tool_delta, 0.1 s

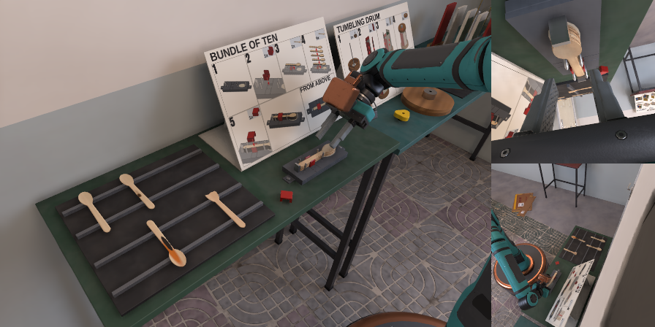R 234 561 754, -58 65 -48, 64 0 -77, 36. Camera 618, 3 65 76, 100 -4 0

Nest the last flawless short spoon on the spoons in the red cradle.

R458491536513507511500
